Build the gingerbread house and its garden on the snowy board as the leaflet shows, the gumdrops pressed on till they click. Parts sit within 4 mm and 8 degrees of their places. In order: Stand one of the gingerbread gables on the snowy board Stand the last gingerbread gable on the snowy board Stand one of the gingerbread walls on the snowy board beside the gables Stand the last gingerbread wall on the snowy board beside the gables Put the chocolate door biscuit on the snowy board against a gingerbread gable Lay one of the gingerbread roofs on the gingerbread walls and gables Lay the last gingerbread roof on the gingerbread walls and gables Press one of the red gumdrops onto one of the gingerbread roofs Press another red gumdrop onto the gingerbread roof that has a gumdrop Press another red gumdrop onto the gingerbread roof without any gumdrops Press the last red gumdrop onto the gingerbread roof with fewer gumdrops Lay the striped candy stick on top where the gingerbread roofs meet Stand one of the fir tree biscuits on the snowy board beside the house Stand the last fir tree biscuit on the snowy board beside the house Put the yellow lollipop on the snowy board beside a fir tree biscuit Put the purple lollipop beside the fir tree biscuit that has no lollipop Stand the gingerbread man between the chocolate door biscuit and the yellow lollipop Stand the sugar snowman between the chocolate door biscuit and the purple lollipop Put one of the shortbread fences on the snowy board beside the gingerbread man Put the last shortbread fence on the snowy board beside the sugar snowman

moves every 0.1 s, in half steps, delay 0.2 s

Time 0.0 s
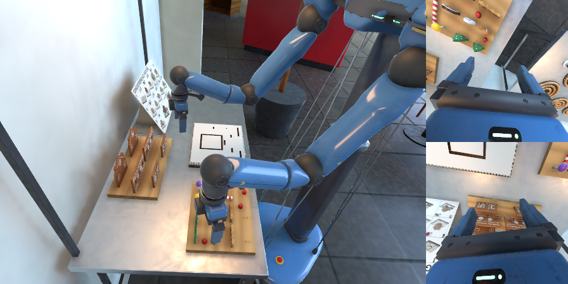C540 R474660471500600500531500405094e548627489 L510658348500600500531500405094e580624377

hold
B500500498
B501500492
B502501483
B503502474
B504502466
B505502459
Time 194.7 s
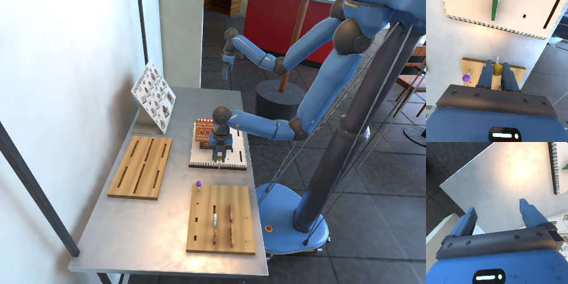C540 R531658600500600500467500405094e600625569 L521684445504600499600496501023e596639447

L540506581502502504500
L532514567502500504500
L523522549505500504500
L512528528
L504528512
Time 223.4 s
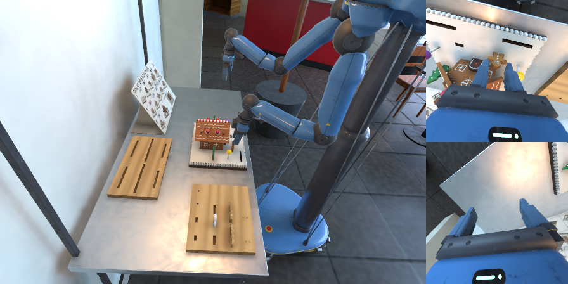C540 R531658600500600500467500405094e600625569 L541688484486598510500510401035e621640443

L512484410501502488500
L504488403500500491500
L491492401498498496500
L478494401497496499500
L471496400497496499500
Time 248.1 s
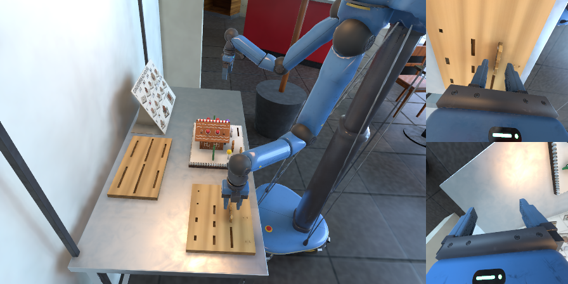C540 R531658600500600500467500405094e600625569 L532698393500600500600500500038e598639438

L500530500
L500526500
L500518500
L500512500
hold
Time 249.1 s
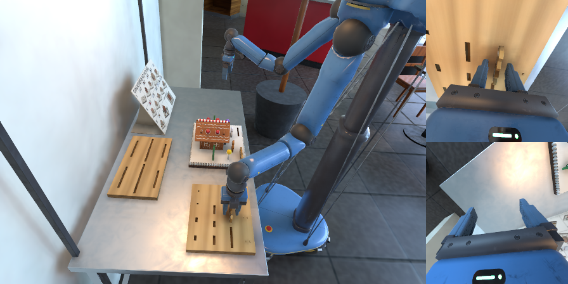C540 R531658600500600500467500405094e600625569 L532707392500600500600500500038e598639438

hold
hold
L502498499
L502492499
L500482500
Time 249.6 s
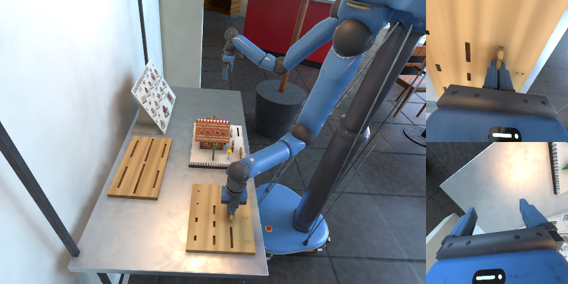C540 R531658600500600500467500405094e600625570 L533707393500600499600500500007e598639438

L501472502
L501466506
L504464525501500497500
L510466549502500495500
L514470574503500492500
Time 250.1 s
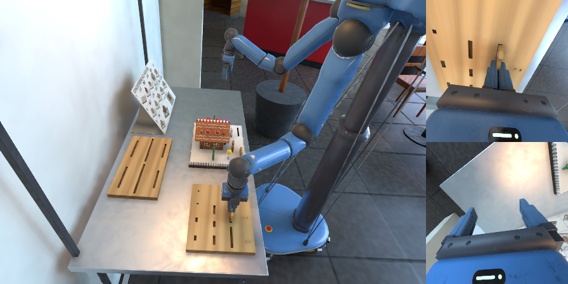C540 R531658600500600500467500405094e600625569 L533701393500600499600500500007e599639439

L516474591503500492500
L516478600503500492500
L516482604502500495500
L516484604
L516484604502500499500
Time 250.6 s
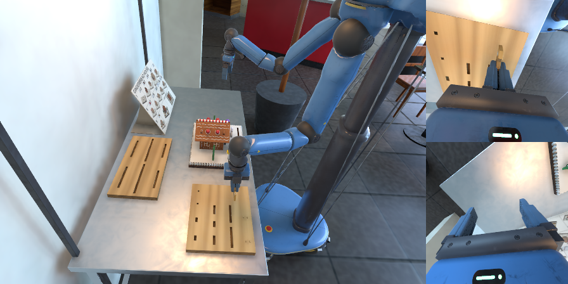C540 R531658600500600500467500405094e600625569 L536693414506600500600494500007e606640445

L514486605
L512488604
L514488605
L514490605502502499500
L515494607
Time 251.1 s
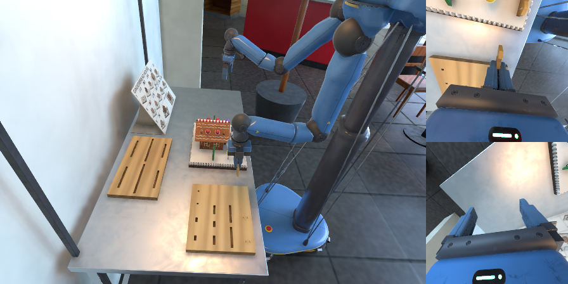C540 R531658600500600500467500405094e600625569 L541689443508600500600492500007e616640448

L513494608500502500500
L512496606
L512498606500502500500
L512502606
L512504606499500503500
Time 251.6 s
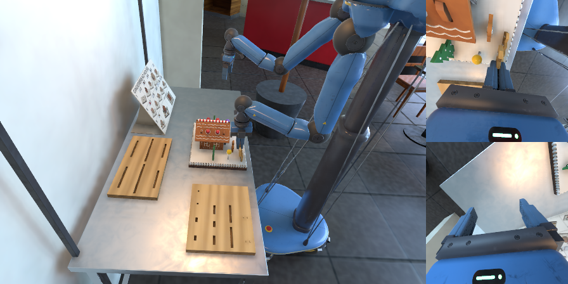C540 R531658600500600500467500405094e600625569 L545687472507600498600493498007e615640446

L509506608500500504500
L507508609502500504500
L506512607503498505500
L505516605504498507500
L503520593505498506500
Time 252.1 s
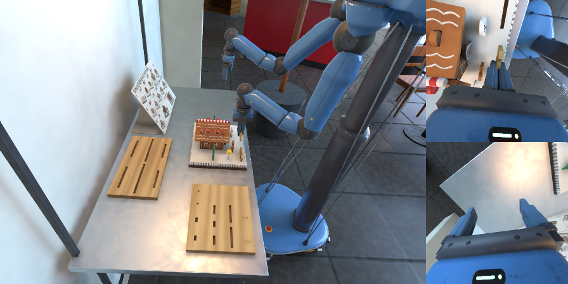C540 R531658600500600500467500405094e600625569 L548688501505600497600495497007e606640452

L501524576505498504500
L499528550504498503500
L498530526
L500526509503500501500
L501518502
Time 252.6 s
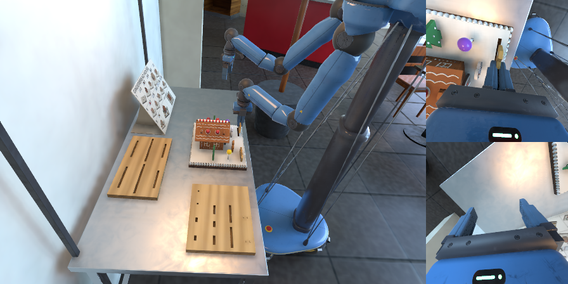C540 R531658600500600500467500405094e600625569 L550695523500600499600500499007e600638462

L500508500
L500502500
hold
L500500500
hold
hold
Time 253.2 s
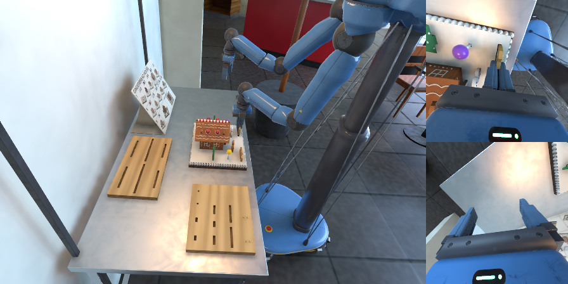C540 R531658600500600500467500405094e600625569 L550699525500600500600500499007e600638462

L500502500
L499504498500498500500
L499506498
L500508500
L500510500
L500510500
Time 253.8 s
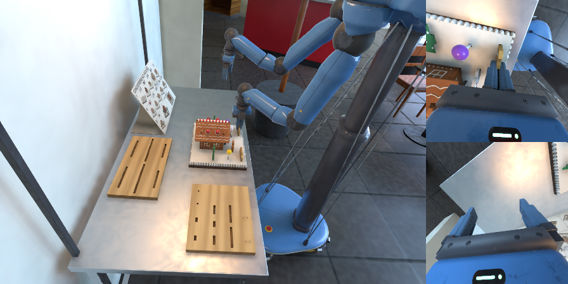C540 R531658600500600500467500405094e600625569 L549700524500600500600500500007e600638462

L500510500
L500510500
L500508500
L500508500
L500506500
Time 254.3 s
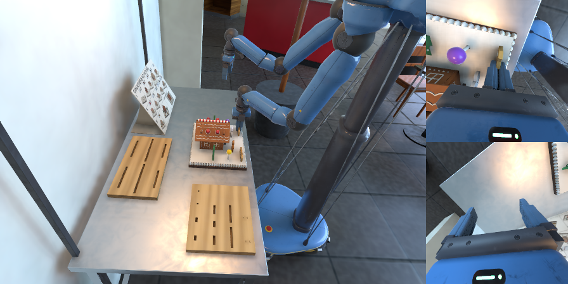C540 R531658600500600500467500405094e600625569 L549703524500600500600500500007e599638463

hold
hold
L500502500501500502515
L500502500501500502513
hold
hold
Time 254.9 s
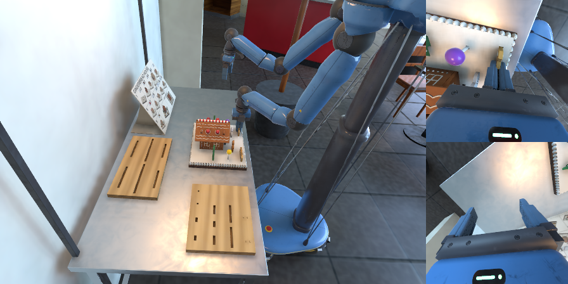C540 R531658600500600500467500405094e600625569 L549704524499600500600501500007e599638463

hold
hold
L502494499
L502486499
L500474500
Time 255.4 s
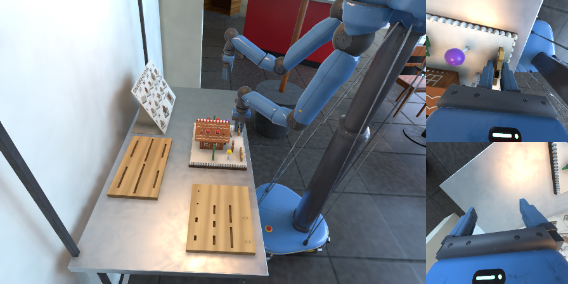C540 R531658600500600500467500405094e600625569 L549705525499600500600501500020e600638462

L500460500
L504456500503502496500
L512460501506504490500
L516466501512508485500
L521466501518512482500
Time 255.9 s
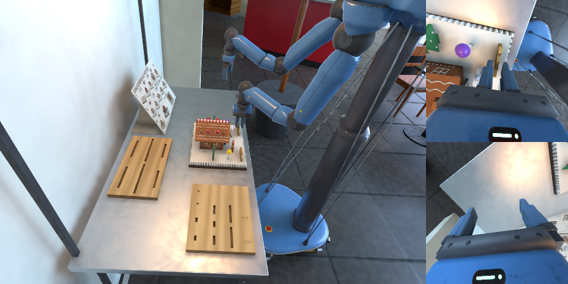C540 R531658600500600500467500405094e600625570 L550696525500600501600500500020e600638462

L522464500519516481500
L521460496522518482500
L517458493524520485500
L512456489527520491500
L502454478524522499500
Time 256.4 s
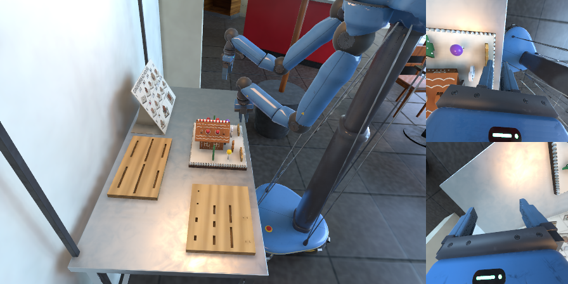C540 R531658600500600500467500405094e600625570 L555686524517597516598485486020e601639459

L490454467521522510500
L478460457514520518500
L466466448505516527500
L457472439498514530540
L452476433493512531540
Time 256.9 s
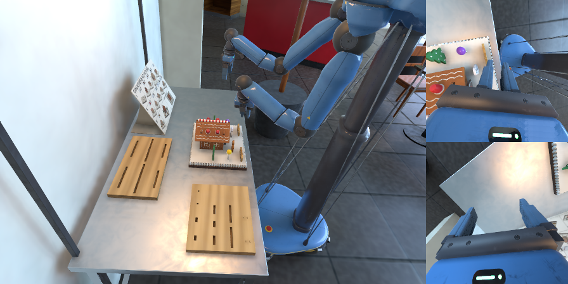C540 R531658600500600500467500405094e600625570 L554674517519593532593493463020e605640453

L448480426489510531540
L447484415486510530540
L448490408485512523540
L453494405485516519540
L456498403485518515534
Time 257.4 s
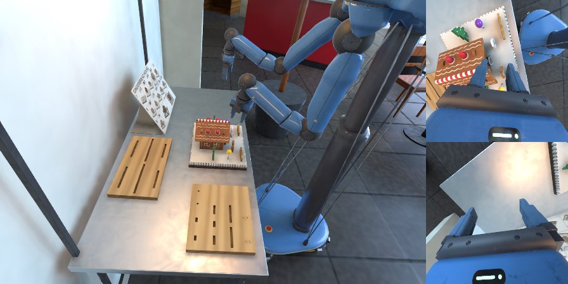C540 R531658600500600500467500405094e600625570 L540667497495597525586517452049e609640449

L460504401486518512500
L462506400485520510500
L463506400483520511500
L464502401479518511500
L465500403477516512500
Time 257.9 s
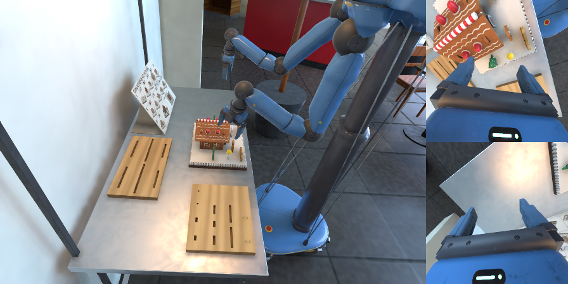C540 R531658600500600500467500405094e600625570 L528667471485598515573521436094e609640448

L470500412479516511500
L476500424481512507500
L485500445484508504500
L490500464488506502500
L495498482
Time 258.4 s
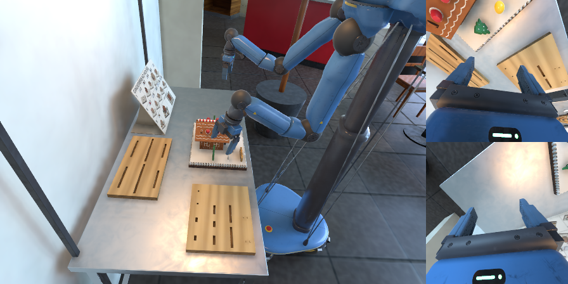C540 R531658600500600500467500405094e600625570 L519667446477597501560515422094e607640447

L498498492
hold
hold
hold
hold
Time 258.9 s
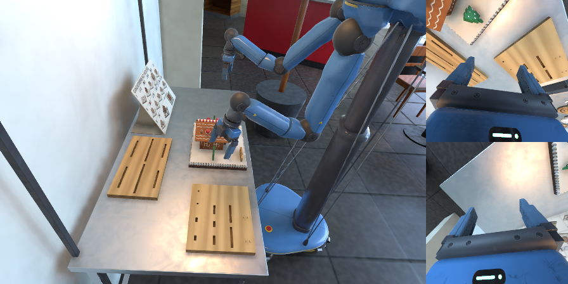C540 R531658600500600500467500405094e600625569 L518667441476597497558512419094e606640447

hold
hold
hold
hold
hold
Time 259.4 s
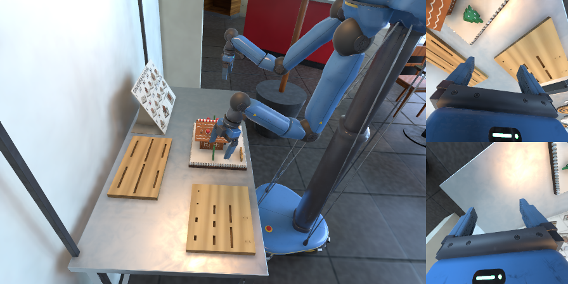C540 R531658600500600500467500405094e600625569 L518667441476597496558511419094e606640447

hold
hold
hold
hold
hold
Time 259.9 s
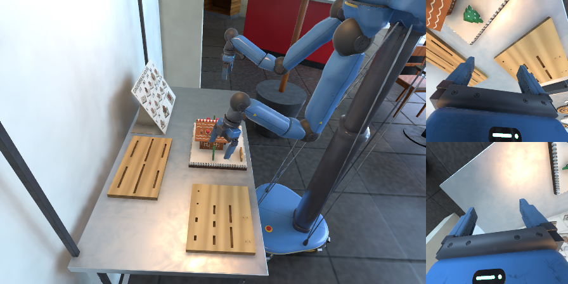C540 R531658600500600500467500405094e600625569 L518667441476597496558511419094e606640447

done
